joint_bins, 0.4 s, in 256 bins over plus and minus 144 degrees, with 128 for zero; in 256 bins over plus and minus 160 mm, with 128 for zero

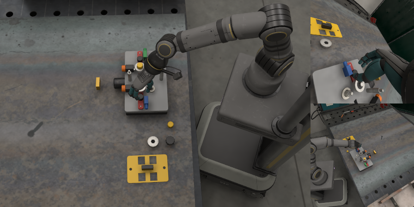R joints -59 14 -37 108 47 35 -60, 447 256 110, -1 0 -100, 61 80 -1, 30, tips 13 18 104, 20 61 105, 6 60 105. Torso joints 506. Base. Camera 216 764 1215, 14 -40 -91, -93 -36 1

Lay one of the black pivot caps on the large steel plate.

129 129 128 128 129 128 127 95 128 128 128 128 128 128 128 128 128 128 128 128 128
